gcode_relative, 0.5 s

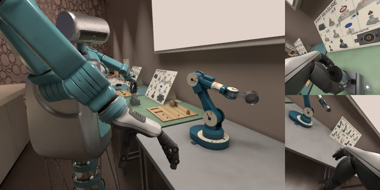R 346 -434 1023, 0 0 -100, 100 0 0, 96, tips 15 -12 123, 21 106 124, 4 106 125. L 238 644 970, 0 0 -100, -39 -92 0, 61, tips 15 -9 124, 21 -84 126, 4 -85 126. Base. Camera 359 -775 1264, -3 97 -23, 100 2 -7

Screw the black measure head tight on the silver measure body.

T2 G91 G1 X-0.9 Y2.2 Z0.2 A0.2 B0.1 C56.1 S60.8
